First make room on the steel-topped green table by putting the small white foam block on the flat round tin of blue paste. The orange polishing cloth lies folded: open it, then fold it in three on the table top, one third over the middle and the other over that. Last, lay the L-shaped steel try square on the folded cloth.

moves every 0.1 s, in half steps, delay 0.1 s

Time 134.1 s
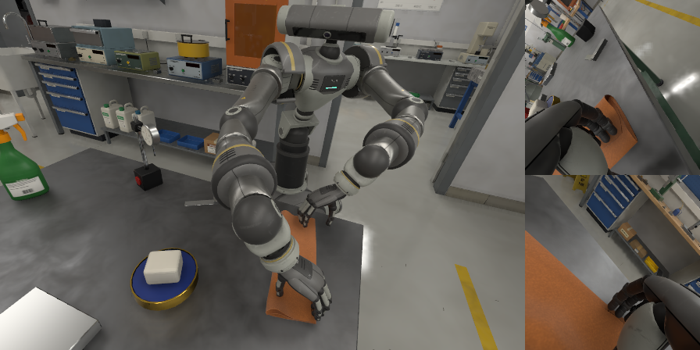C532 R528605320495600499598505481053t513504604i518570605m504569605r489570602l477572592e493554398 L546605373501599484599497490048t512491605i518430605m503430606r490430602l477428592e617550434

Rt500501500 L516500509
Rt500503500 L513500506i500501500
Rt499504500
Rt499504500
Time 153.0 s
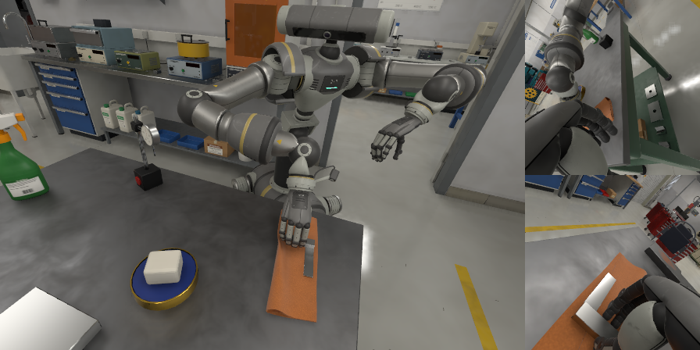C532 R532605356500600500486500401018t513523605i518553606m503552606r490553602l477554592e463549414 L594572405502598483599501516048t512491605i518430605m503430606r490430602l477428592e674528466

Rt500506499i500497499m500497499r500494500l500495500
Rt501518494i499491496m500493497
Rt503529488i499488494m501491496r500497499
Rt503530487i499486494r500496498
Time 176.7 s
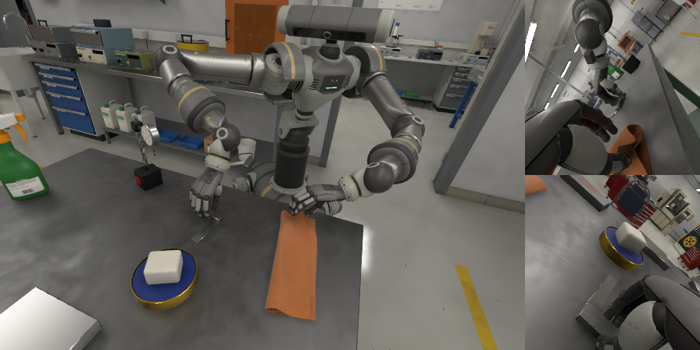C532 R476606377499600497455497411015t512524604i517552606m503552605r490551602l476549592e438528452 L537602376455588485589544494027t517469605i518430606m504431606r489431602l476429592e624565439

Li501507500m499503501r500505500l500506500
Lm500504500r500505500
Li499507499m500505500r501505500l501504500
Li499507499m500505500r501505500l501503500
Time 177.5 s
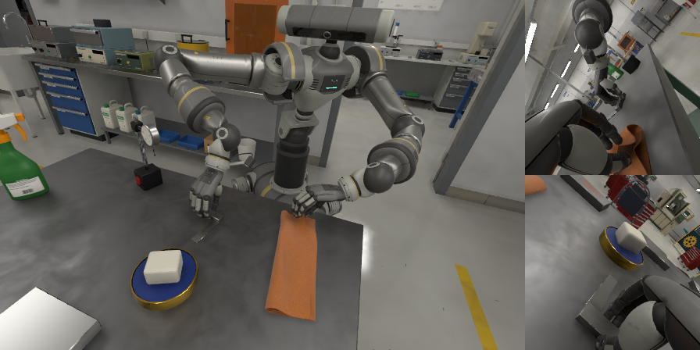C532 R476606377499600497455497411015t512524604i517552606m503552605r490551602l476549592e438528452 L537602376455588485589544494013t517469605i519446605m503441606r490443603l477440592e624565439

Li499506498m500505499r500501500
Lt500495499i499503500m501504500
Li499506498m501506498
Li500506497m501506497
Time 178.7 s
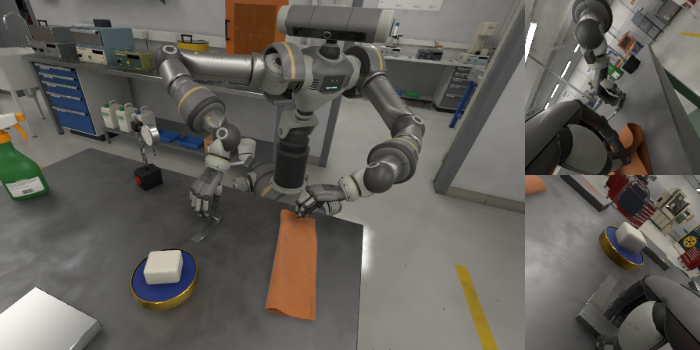C532 R477606377499600497455497411015t512524604i517552606m503552605r490551601l476549592e438528452 L537602376455588485589544494000t517468605i518458601m504460600r489445602l477441592e624565439

hold
Li499506497
hold
Rr500498499
L502494501
L503488500i500506497
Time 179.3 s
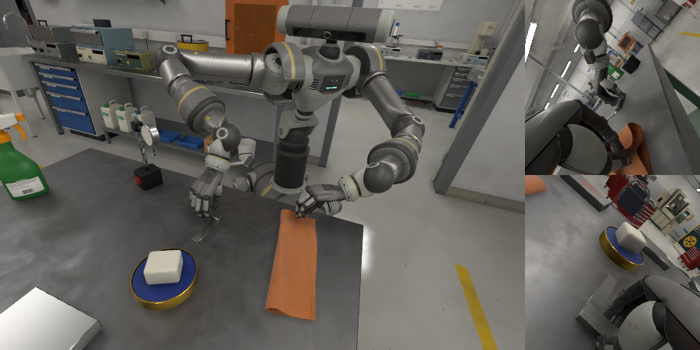C532 R477606377499600497455497411015t512525604i518552606m503552605r490552601l476549592e438528452 L537602376455588485589544494000t517469605i517459600m504460600r489445602l477441592e624565439

L507484498
L508482499
L510482498
L510486498
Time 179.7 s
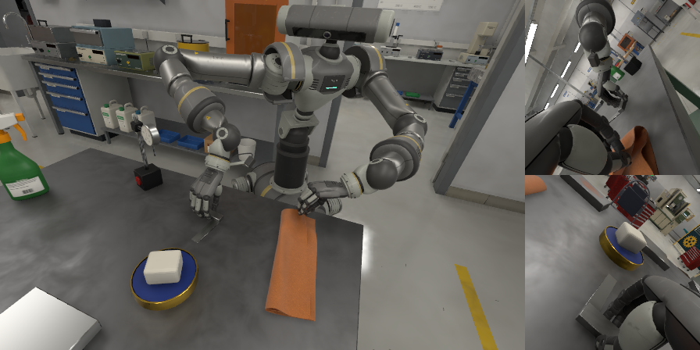C532 R476606377499600497455497411015t512525604i518552606m503552605r490552601l476549592e438528452 L538599376455588485589544494000t517469605i518459600m504460600r489445602l477441592e626564439

L506490500
hold
hold
hold
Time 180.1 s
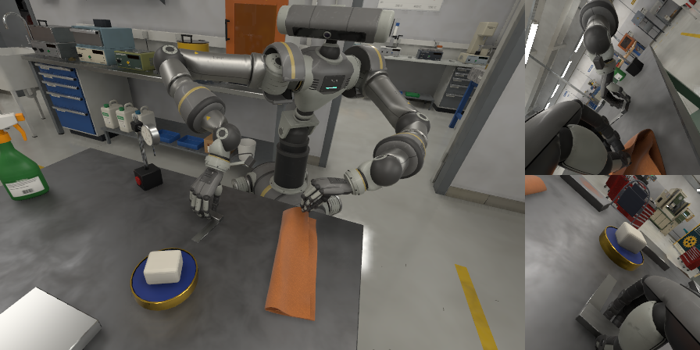C532 R476606377499600497455497411015t512525604i518552606m503553605r490552601l476549592e438528452 L539597375455588485589544494000t517469605i518460600m504460600r489445602l477441592e627563439

L494510498
L490522496
L489526498
L490524496
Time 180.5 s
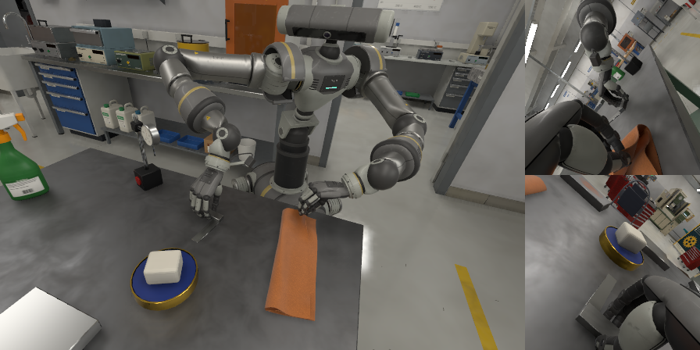C532 R476606377499600497455497411015t512525604i518552606m503553605r490552601l476549592e438528452 L538600375455588485589544494000t517469605i518460600m504460600r489445602l477441592e625564439

L489520498
Rt501517495i500490497r500498499 L490516499
L494514500
L496510502
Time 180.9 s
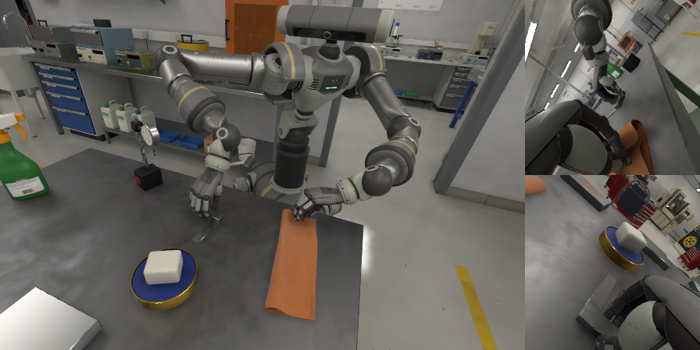C532 R477606377499600497455497411015t512525604i518552606m503553605r490552601l476549592e438528452 L536604374455588485589544494000t517469605i518460600m504460600r489445602l477441592e622567439

hold
hold
L500502500
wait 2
L502492501e505490497
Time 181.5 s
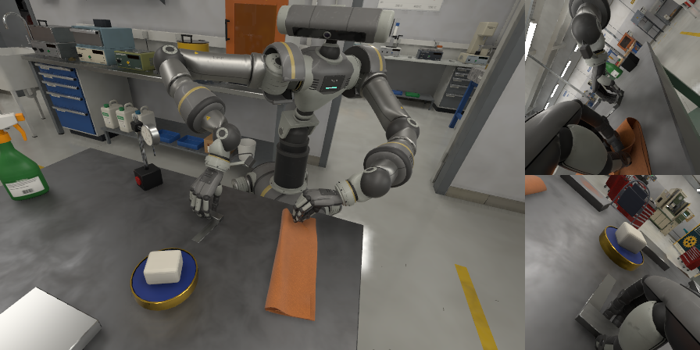C532 R476606377499600497455497411015t512525605i518552606m503553605r489553601l476549592e438528452 L535605375455588485589544494000t517469605i518460600m504460600r489445602l477441592e621567439

L503482503e512484495
L509478502
L514482502
L520492501
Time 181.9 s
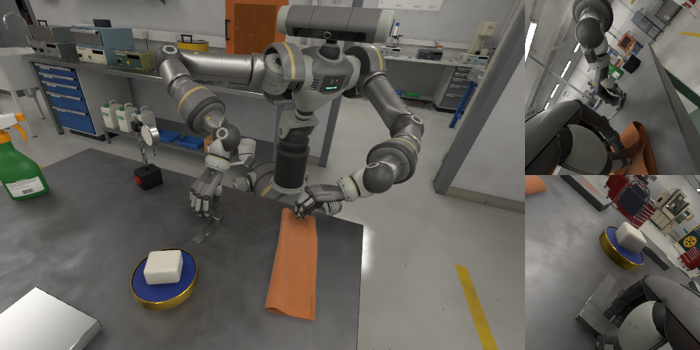C532 R476606377499600497455497411015t512525605i518552606m503553605r489553601l476549592e438528452 L537601375455588485590544494000t517469605i518460600m504460600r489445602l477441592e623565439

Rm500495498r500499500 L521504500
L518512497
L515516497
L508516499
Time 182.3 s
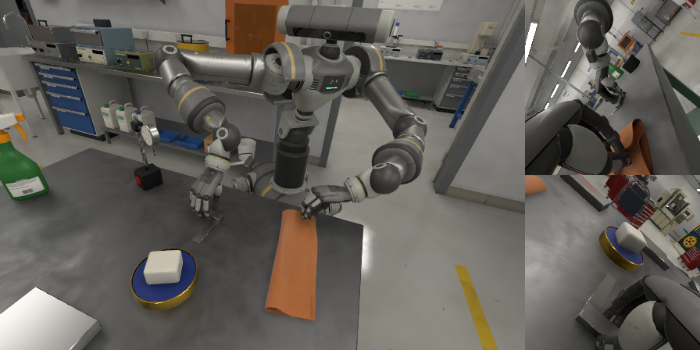C532 R477606377499600497455497411015t512525605i518552606m503553605r489553601l476549592e438528452 L541602375455588485589544494000t517469605i518460600m504460600r489445602l477441592e626565439

L506512500
hold
hold
hold
L500500500i500494503m500494503r501496500l501494500
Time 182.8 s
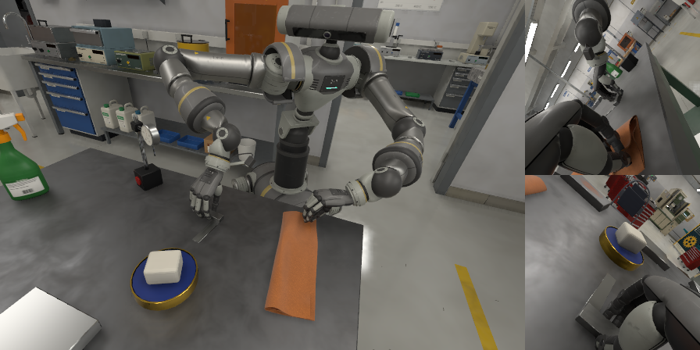C532 R477606377499600497455497411015t512525605i518552606m503553605r489553601l476549592e438528452 L542604375455588485589544494000t517469605i518460600m504460600r489445602l477441592e626567440

Lm500496502
Li500494503m500496502r501496500l501494500
Li499495502m500496501r500495500l500494499
Li499496501r500495500
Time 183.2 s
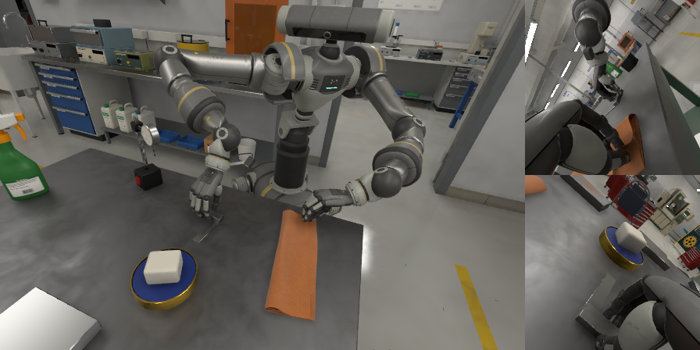C532 R477606377499600497455497411015t512525605i518552606m503553605r489553601l476549592e438528452 L542605375455588485589544494000t517467605i518453604m504456602r490441602l478434592e626567440

Li499496500m500496500r499495500
Li500497500m500496501r499495500
Li500496501m500495501r499495500
Li500495501m500495502
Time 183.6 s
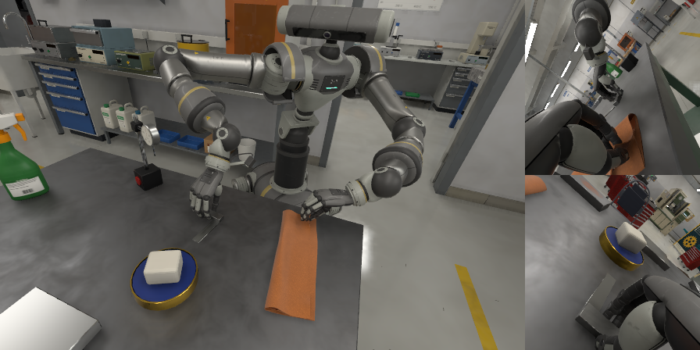C532 R477606377499600497455497411015t512525605i518552606m503553605r489553601l476549592e438528452 L542605375455588485589544494002t518465604i517449604m503451603r489434602l477430591e626567440

Li500495501m500495501
Li500496500m500495501
Li500496500m500496500
Li500496500m500495501
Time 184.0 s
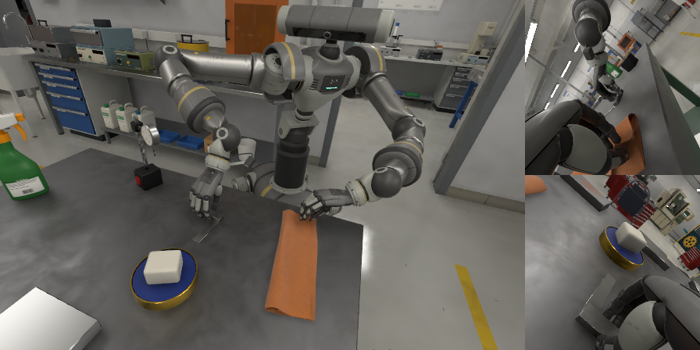C532 R477606377499600497455497411015t512525605i518552606m503553605r489553601l476549592e438528452 L542604375455588485589544494008t518465604i517443605m503445604r489432602l477430591e626567440

L506498500i500495501m500495501
L510496498i500495501m500495501
L517496496i500495500m500496500
Rt502517495 L522496496m500496500
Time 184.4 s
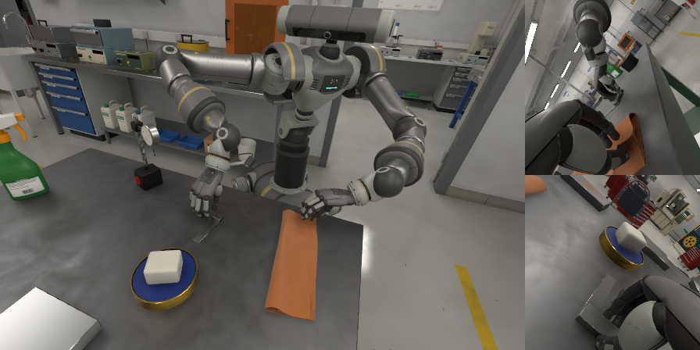C532 R477606377499600497455497411015t512525605i518552606m503553605r489553601l476549592e438528452 L543604374455588485589544494014t518465604i517437606m503439605r489432602l477430591e627567440

L528494495i500497500m500496500
L530490496i500497500m500495500
L518492497
hold
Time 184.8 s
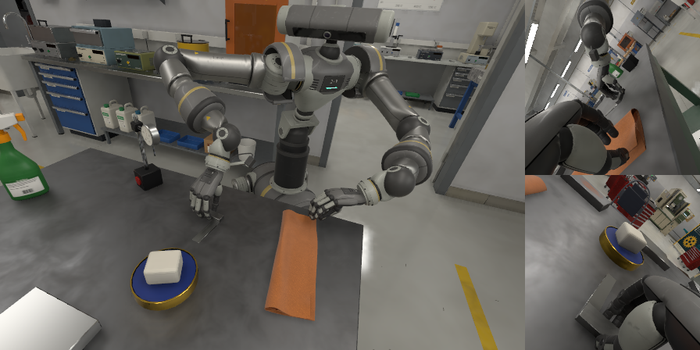C532 R477606377499600497455497411015t512525605i518552606m503553605r489553601l476549592e438528452 L549602373455588485589544494019t518465604i517433606m503434605r489432602l477430591e630566441

hold
L500500500
R500496500 L503496500
R500482500 L516480506e521484500
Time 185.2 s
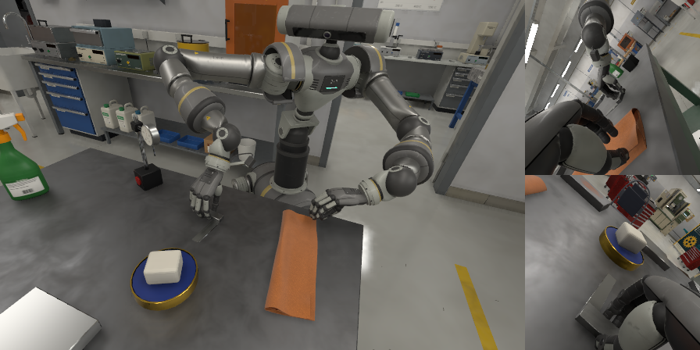C532 R477606377499600497455497411015t512525605i518553606m503553605r489553601l476549592e438528452 L549602373455588485589544494020t517465604i517432606m503432605r489432602l477430591e630566441

R503466500e497500513 L532462512e543474505
R511456496 L548446523500498497500
R523460491500498500500 L559440533501496493500
R545476481500492500500 L565444541500494484500
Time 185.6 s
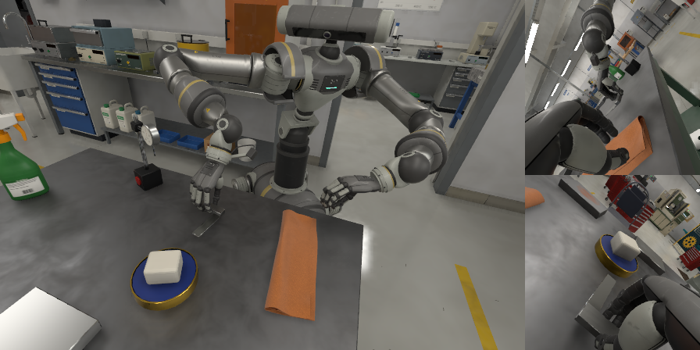C532 R478599377499600496455496411015t512525605i518553606m503553605r489553601l476549592e437528454 L557593377457589484590542495020t517465604i517432606m503432605r489432602l477430591e639561443

R565492474500490500500 L567452550501490480500e585430534
R570498471500490500500 L568458556501488477500
R572498469499488502500 L569460557501488474500
R573498471499488502500 L567462558502488473500
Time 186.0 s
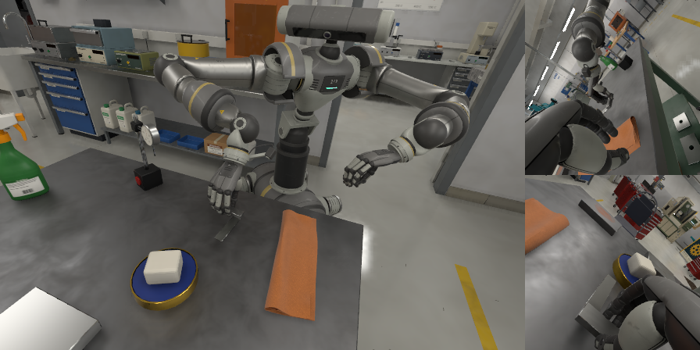C532 R492597371499600497462497408015t512525605i518553606m503553605r489553601l476549592e440533445 L573583388473595482596527502020t517465604i517432606m503432605r489432602l477430591e658547450

R573498471500490500500 L567462558502488473500e552420547
R570498471500490500500 L565466553503488476500e543424548
R572498472500488500500 L559468548504488477500
R572500472498488499500 L544476538504492483500
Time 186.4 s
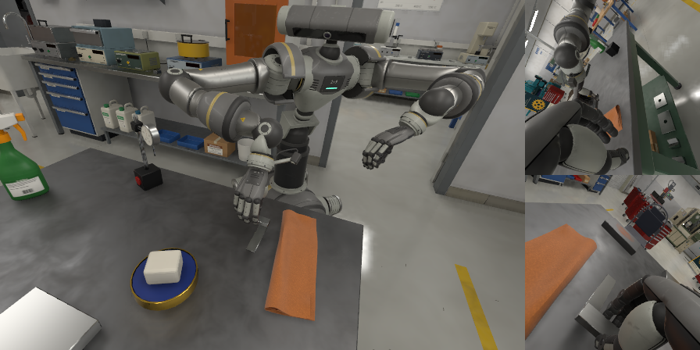C532 R508597364499600497470496405015t513525605i518553606m503553605r489553601l476549592e447540431 L588575400494598481599508512020t517465604i517432606m503432605r489432602l477430591e670530461

R570498471498488499500t500517495i499489496 L527484524502494489500
R570498471500490500500 L515494510
R566500473500490500500e549518453
R548510481500492500500e535512469 L500500500
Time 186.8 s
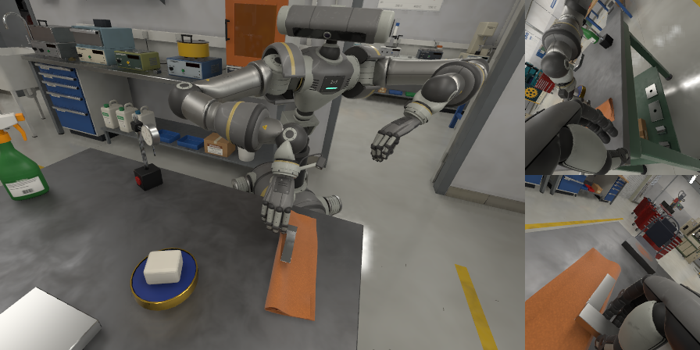C532 R524597358500600497478497402015t512525605i518552606m503553605r489553601l476549592e456547420 L594572405502598482599501516020t517465604i517432606m503432605r489432602l477430591e674524466

R528516490e520510483
R510512498
hold
R500498500
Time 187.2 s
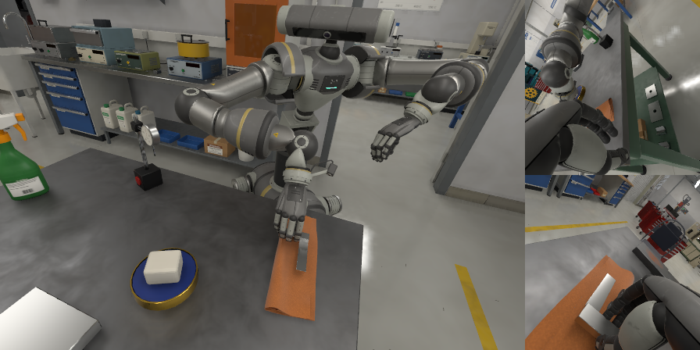C532 R529600356500600497481497402015t512525605i518552606m503553605r489553601l476549592e462549415 L594572405502598482599501516020t517465604i517432606m503432605r489432602l477430591e673524466

hold
hold
hold
R500504500
R503508500t502518494r501499500
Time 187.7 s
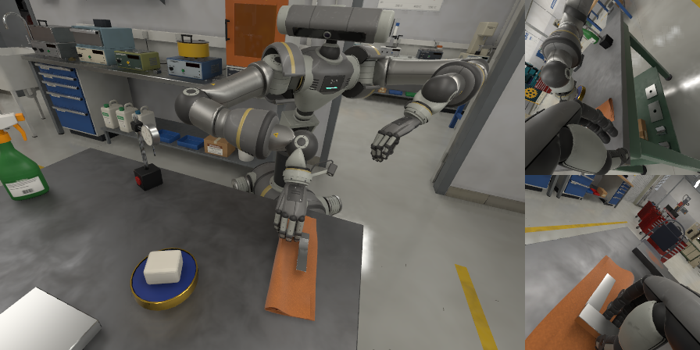C532 R529600356500600497481497402015t512525605i518552606m503553605r489553601l476549592e462549415 L594572405502598482599501516020t517465604i517432606m503432605r489432602l477430591e673524466

R506512500
R506512500
R506510500
R506510500
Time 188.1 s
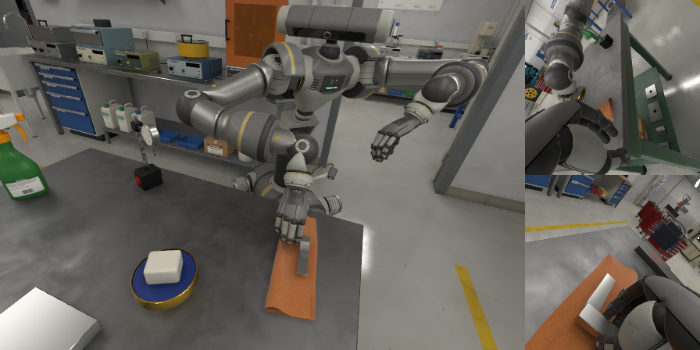C532 R530602355500600497481497402015t512525605i518552606m503553605r490553602l476549592e462550415 L594572405502598482599501516020t517465604i517432606m503432605r489432602l477430591e673524466

R506510500
R503508500
R503506500
hold
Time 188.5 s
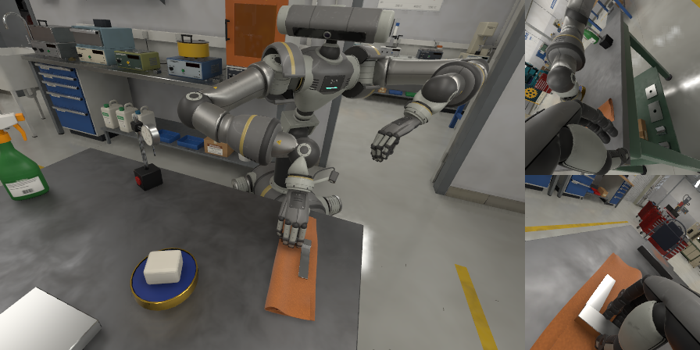C532 R531605355500600497481497402015t512525605i518552606m503553605r490553602l476549592e463551414 L594572405502598482599501516020t517465604i517432606m503432605r489432602l477430591e673524466

R500502500
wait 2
R500502500t501509498i500494498m500497499
Rt499500500i500499500m500499500r500499500
Rt500499500i500501500m500501500r500501500l500501500
hold
Rt500500499i500501500m500502500r500502500l500502500
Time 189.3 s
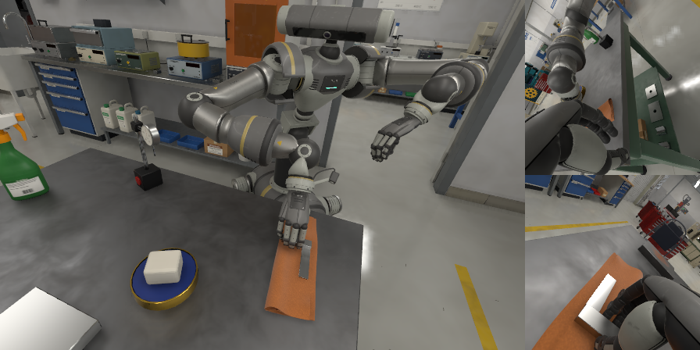C532 R531605355500600496481496402018t512523605i518553606m503553605r490553602l476549592e464551414 L594572405502598482599501516020t517465604i517432606m503432605r489432602l477430591e673524466

Rt500499500i500501500r500502500l500502500
Rt500495500i500505500m500505500r500505500l500506500
Rt500495500i499507499m500505500r500506500l500509500
Rt500497500i499505499l500510500
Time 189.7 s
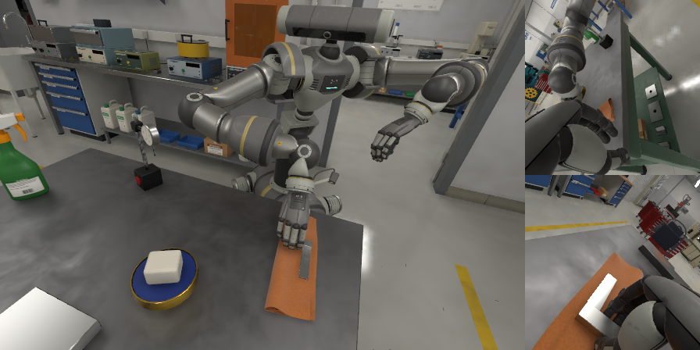C532 R531605355500600497481497402022t512522605i518556606m503556605r490556602l476552592e464551414 L594572405502598482599501516020t517465604i517432606m503432605r489432602l477430591e673524466

R500500500i500502500m501502500r499502501
Rt501500500
Ri500499500l501501500
hold
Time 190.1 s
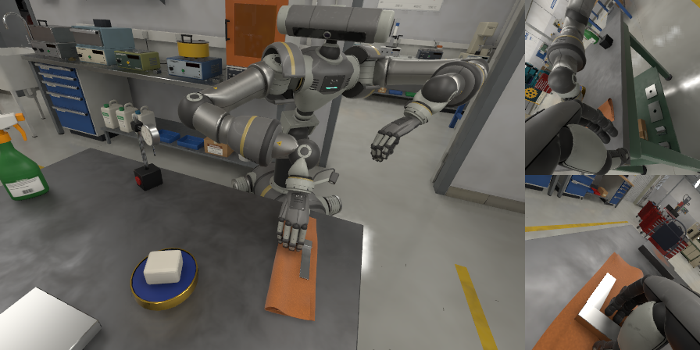C532 R531605355500600496481496402029t513519605i518560605m504560605r489560602l477562592e464551414 L594572405502598482599501516020t517465604i517432606m503432605r489432602l477430591e673524466

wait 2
R500486500t500497500i500504500m500503500r500504500l500504500
R500470500t500493500i500507500m500507500r500509499l500507500
R500458500t500490500i500510500m500510500r500511499l500507500
R500448503r500508500l500508500
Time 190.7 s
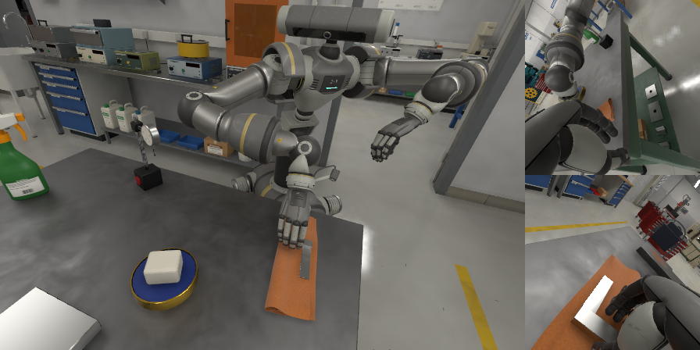C532 R531602355500600496481496402034t513516605i518563605m504563605r489564602l477565592e463550414 L594572405502598482599501516020t517465604i517432606m503432605r489432602l477430591e673524466

R500434503
R500422503
R500420503i500501500e497472497
R500426503e497472497
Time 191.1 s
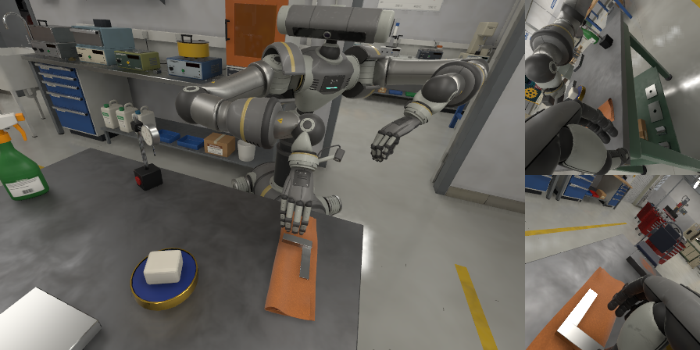C532 R531588356500600496481496402049t513508605i518570605m504570605r489572602l477573592e463547414 L594572405502598482599501516020t517465604i517432606m503432605r489432602l477430591e673524466

R500442503
R500462503
R500480500
hold
